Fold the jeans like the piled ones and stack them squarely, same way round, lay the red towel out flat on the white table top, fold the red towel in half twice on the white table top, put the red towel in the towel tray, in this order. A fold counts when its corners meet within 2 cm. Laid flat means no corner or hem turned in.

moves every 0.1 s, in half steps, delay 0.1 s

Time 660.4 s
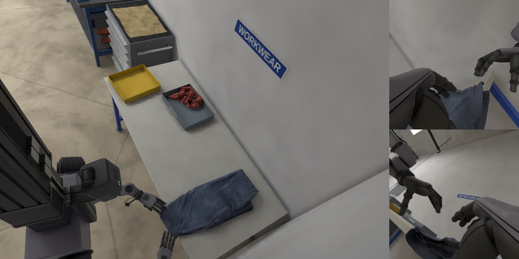C555 R518900320516546587509411546095t515491624i525601626m505602625r484602622l462596606e450850248 L499891358560574471434567534095t515508624i526398626m505399626r484398622l461403606e381849358

R495504494 L457514484487496475500
R499502496 L471530485487496475500
R501502498 L487548488488498477500
R500504500 L498558493488498477500
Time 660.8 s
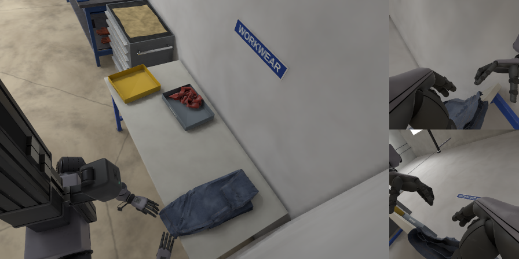C555 R517900319516546587509411546096t515491624i526602626m505602625r484602622l462596606e450850248 L492894355571562467444579526095t515508624i526398625m505398625r484398621l461402605e375847363

R499506502 L504560493490498478500
L504550495491498481500
L503526497495498490500
hold
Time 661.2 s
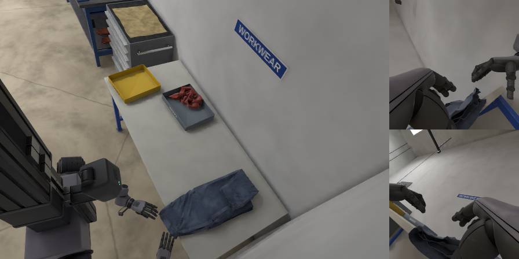C555 R517901319516546587509411546096t515491624i526602626m505602625r484602622l462596606e451850248 L493905354580549465455587520095t515508624i526398625m505398625r484398621l461402605e385850369

hold
hold
hold
L515506507498500493500
L529510515495500488500
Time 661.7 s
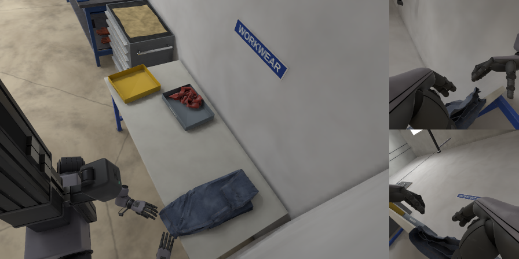C555 R517901319516546587509411546096t515491624i526602626m505602625r484602622l462596606e451850248 L493905354580549465455587519095t515508624i526398625m505398625r484398621l461402605e386850369

L538512520492500485500
L538512520492500485500
L535512517494500486500
L535510515495500488500
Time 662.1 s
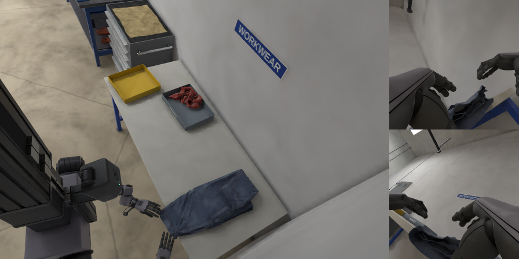C555 R517901319516546587509411546096t515491624i526602626m505602625r484602622l462596606e451850248 L500907357584539463464592515095t515508624i526398625m505398625r484398621l461402605e400852374

L531506508498500493500
L529502501
L526500498
L525500499500500500500
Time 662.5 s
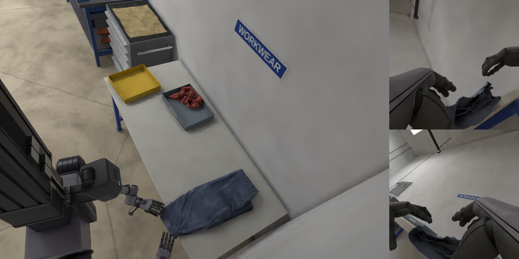C555 R517901319516546587509411546096t515491624i526602626m505602625r484602622l462596606e451850248 L507908359587533462470595513095t515508624i526398625m505398625r484398621l461402605e414851377

L525500501
L527500502
L525502499
L525502499
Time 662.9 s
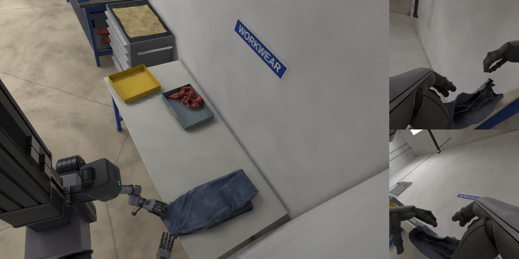C555 R517901319516546587509411546096t515491624i526602626m505602625r484602622l462596606e451850248 L512908359587532462470595513095t515508624i526398625m505398625r484398621l461402605e421850379

L527500500
L525498499
hold
L504500499
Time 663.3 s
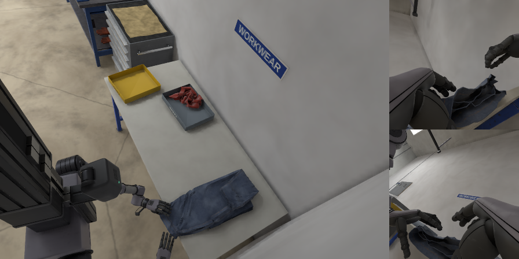C555 R517901319516546587509411546096t515491624i526602626m505602625r484602622l462596606e451850248 L518908359587532462470595513095t515508624i526398625m505398625r484398621l461402605e431847380

hold
hold
L502498501t500498500i500502500m500501500r500503500l500502501
L500494500t500495500i500505500m500505500r501506500l501504502
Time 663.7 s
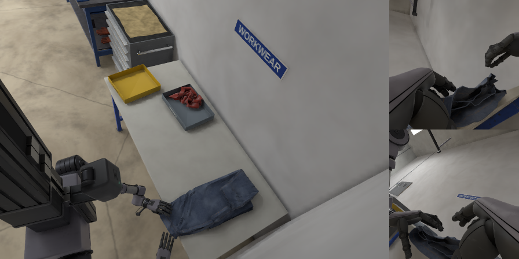C555 R517901319516546587509411546096t515491624i526602626m505602625r484602622l462596606e451850248 L518908359587533462470595513095t515508624i526398625m505398625r484398621l461402605e432847381

L498492499t500495500i500505500r501506500l501504502
L496492501t500495500i500504500m500505500r501506500l501504502
L499490502t500495500i500505500m500505500r501506500l501504502
L500490500t500495500i500505500m500505500r501506500l501504501
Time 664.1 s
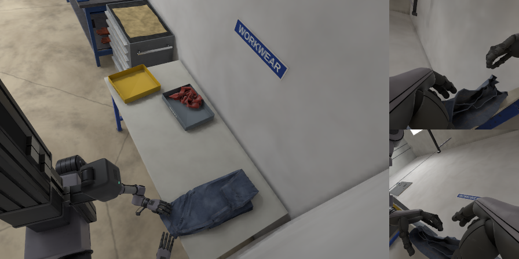C555 R517901319516546587509411546096t515491624i526602626m505602625r484602622l462596606e451850248 L518907358587533462470594513084t515502624i525404626m505403625r485405621l462406607e426849379

L498490499t500495500i500505500m500505500r501506500l501504501
L498492499t500495500i500505500m500505500r501506500l501504501
L500490500t500495500i500505500m500505500r501506500l501503500
L502490501499500502500t500495500i500505500m500505500r501506500l500501499
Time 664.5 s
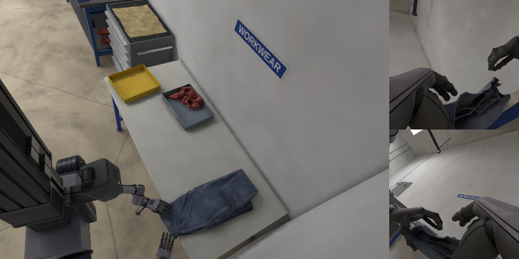C555 R517901319516546587509411546096t515491624i526602626m505602625r484602622l462596606e451850248 L518905359587533462470594513071t515496624i524410626m505409625r486413621l464415610e421850378

L502490501501500503500t500495500i500505500m500505500r500505500l500499498
L500492500501500503500t500496500i500505500m500505500r500505500
L500492500501500504500t500496500i500505500m500505500r500505500
L502490501501500504500t500495500i500505500m500505500r500505500l500501499
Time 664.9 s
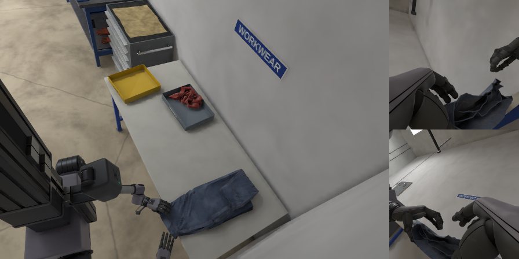C555 R517901319516546587509411546096t515491624i526602626m505602625r484602622l462596606e451850248 L518903359586535462468594514058t515490624i524417625m505416625r486420621l465418609e416851376

L501488503503500503500i500505500m500505500r500505500l501506500
L499490502503500503500t500496500i500505500m500505500r500505500l501506500
L500490500501500504500t500496500i500505500m500505500r500504500l501506500
L500490500501500504500t500496500i500505500m500505500r500504500l501506500
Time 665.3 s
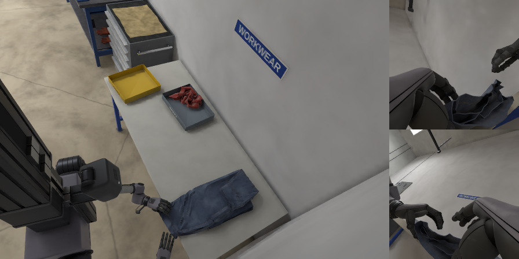C555 R517901319516546587509411546096t515491624i526602626m505602625r484602622l462596606e451850248 L518901359585537463466593515048t515486624i523423625m505422625r487426621l466422609e413852375

Lt500496500i500505500m500505500r500504500l501506500
Lt500496500i499505500m500505500r500504500l501506500
Lt500495500i499505500m500505500r500504500l501505500
Lt500495500i499505500m500505500r500504500l501505500
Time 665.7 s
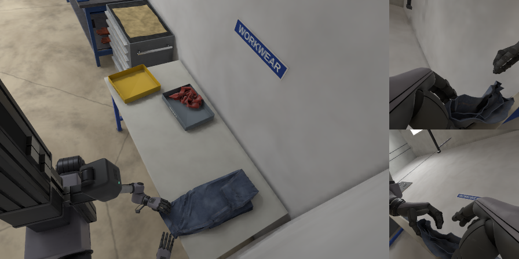C555 R517901319516546587509411546096t515491624i526602626m505602625r484602622l462596606e451850248 L518900359584539463464592515038t515482624i523429625m505428625r487431621l467430609e410852375

Lt500495500i499505500m500505500r500504500l501504500
Lt500495500i499506500m500505500r500504500l501504500
Lt500495500i499506500m500505500r500504500l501504500
Lt500494500i499506500m500505500r500504500l501504500
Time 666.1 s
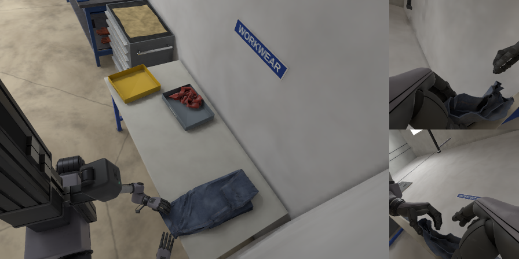C555 R517901319516546587509411546096t515491624i526602626m505602625r484602622l462596606e451850248 L518900359584539463464592515024t515476625i522437626m505435625r488437621l468436609e410852375

Lt500494500i499506500m500505500r500504500l501504500
Lt500494500i499506500m500505500r500504500l501504500
Lt500494500i499506500m500505500r500504500l501504500
Lt500494500i499507500m500506500r500504500l501504500
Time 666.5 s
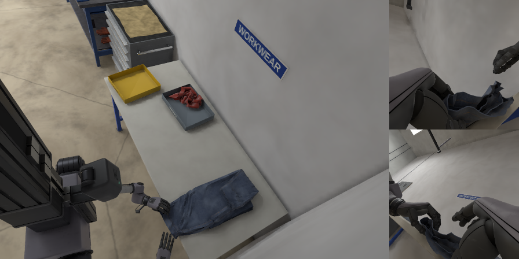C555 R517901319516546587509411546096t515491624i526602626m505602625r484602622l462596606e451850248 L518900359584539463464592515013t515470625i521443626m505441626r488441621l469440609e410852375

Lt500494500i499507499m500506500r500504500l501504500
Lt500493499i499507498m500506499r500504500l501504500
Lm500506499r500504500l501504500
Lt500495499i500504499m500506499r500505500l501505500
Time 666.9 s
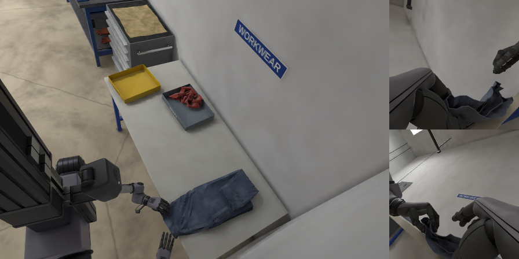C555 R517901319516546587509411546096t515491624i526602626m505602625r484602622l462596606e451850248 L518900359584539463464592515005t515468626i521448626m505447626r489446621l470445609e410852375

Lt500493498m500501499r501506500l501505500
Lt502478493i499512496m500505497
Lt504465485i498519492m500508495
Lt505458479i498523489m500511494
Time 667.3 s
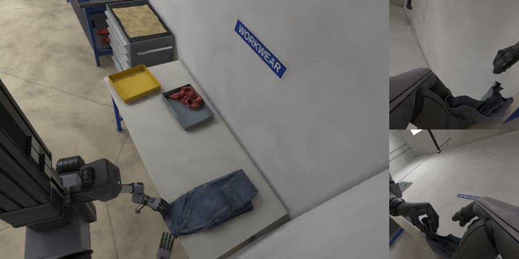C555 R517901319516546587509411546096t515491624i526602626m505602625r484602622l462596606e451850248 L518900359584539463464592515004t515467625i521448626m505448626r489452622l472451609e410852375

hold
Lt505460480
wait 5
L494498498
L486498498
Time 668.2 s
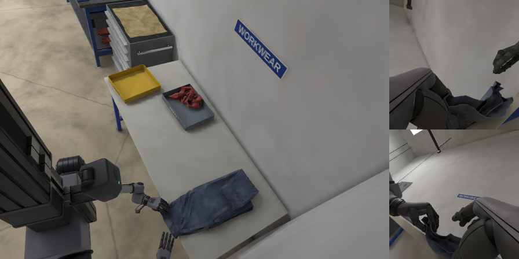C555 R517901319516546587509411546096t515491624i526602626m505602625r484602622l462596606e451850248 L518900359584539463464592515002t515465625i521448626m505448626r489452622l472452609e410852375

L479498500
L479498500
L479498500
L481496500
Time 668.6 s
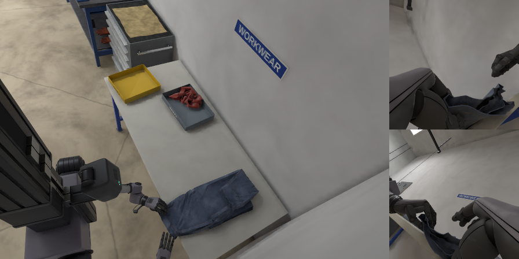C555 R517901319516546587509411546096t515491624i526602626m505602625r484602622l462596606e451850248 L515899359584539463464592515002t515465625i521448626m505448626r489452622l472452609e406852374

L479498500
L479498500
L477498499
L475498499
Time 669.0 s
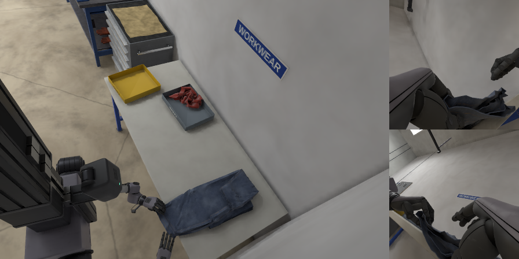C555 R517901319516546587509411546096t515491624i526602626m505602625r484602622l462596606e451850248 L511898359584539463464592516002t515465625i521448626m505448626r489451623l472452609e401852374

L475500499
L477500499
L484500499
hold
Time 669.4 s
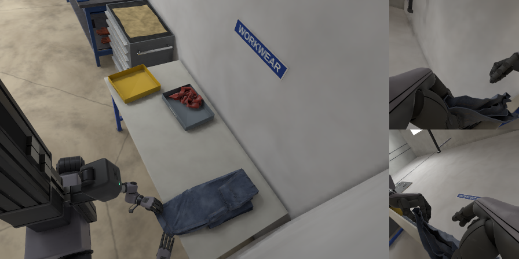C555 R517901319516546587509411546096t515491624i526602626m505602625r484602622l462596606e451850248 L508898359584539463464592516002t515465625i521448626m505448626r489451623l472452609e398852374

hold
hold
hold
hold
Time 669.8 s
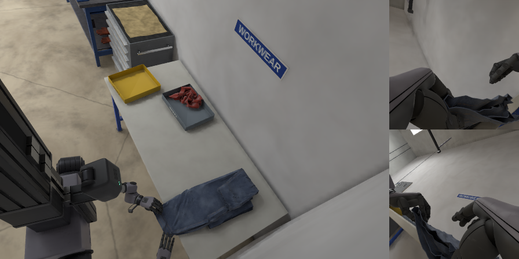C555 R517901319516546587509411546096t515491624i526602626m505602625r484602622l462596606e451850248 L507898359584539463464592516002t515465625i521448626m505448626r489451623l472452609e397852374

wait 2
R499508497502506501500t500498499i500503499m500503500r500503500l499506497
R497516495503514499500t500497499i500504499m500505500r500504500
R497520495503518499500t500497499m500504500
R497522495503518499500l499503498
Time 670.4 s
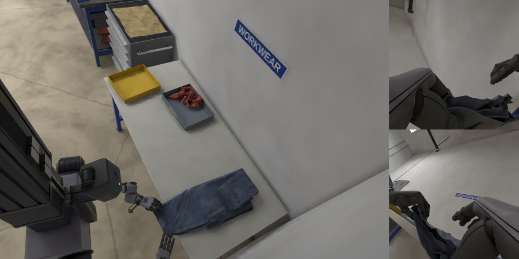C555 R517902319520545587510411544096t515490623i526604625m505605625r484605622l461599605e450850248 L507898359584539463464592516002t515465625i521448626m505448626r489451623l472452609e397852374

R499518497503516499500
R500516500502514501500
R503510509502508501500
R511504518
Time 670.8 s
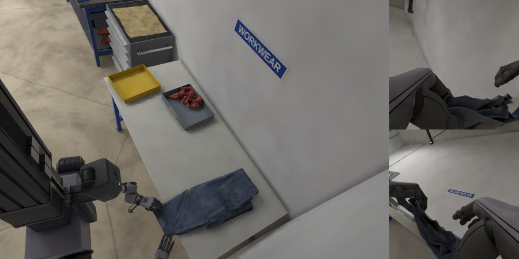C555 R518906318530544585515410541096t515488623i526606624m505606625r484606622l461599605e449851249 L507898359584539463464592516002t515465625i521448626m505448626r489451623l472452609e397852374

R514502523
R512502523
R512502523
R512502523
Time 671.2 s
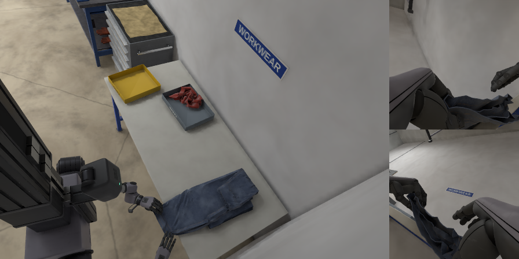C555 R521907323531543585515410540096t515488623i526606624m505606625r484606622l461599605e454850254 L507898359584539463464592516002t515465625i521448626m505448626r489451623l472452609e397852374

R512500523
R510500522 L496500499
R512500521
R514502521
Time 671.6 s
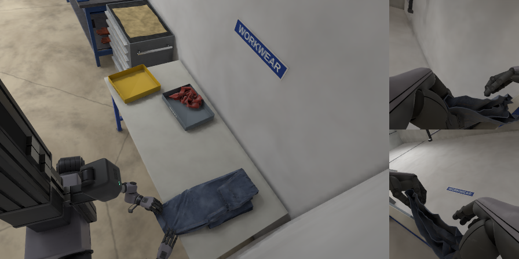C555 R523907327531543585515410540096t515488623i526606624m505606625r484606622l461599605e456850257 L507898359584539463464592516002t515465625i521448626m505448626r489451623l472452609e397852374

R514502521
R512502521
R511502520
R511502520
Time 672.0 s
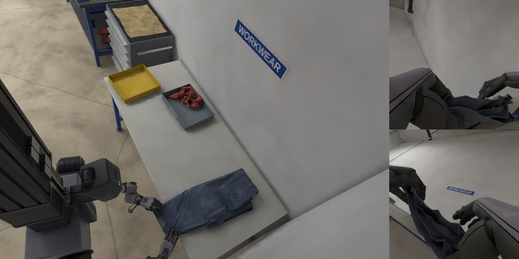C555 R526907332531543585515410540096t515488623i526606624m505606625r484606622l461599605e462848260 L507898359584539463464592516002t515465625i521448626m505448626r489451623l472452609e397852373

R507500513
hold
R498502499
hold
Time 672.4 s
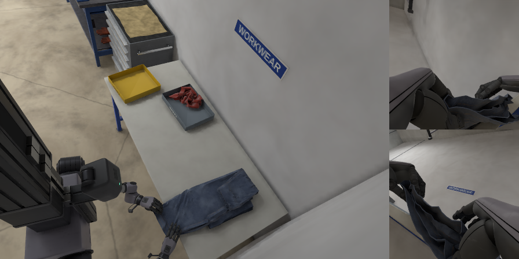C555 R528907335531543585515410540096t515488623i526606624m505606625r484606622l461599605e465847263 L507898359584539463464592516002t515465625i521448626m505448626r489451623l472452609e397852373

hold
hold
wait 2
R496502499
hold
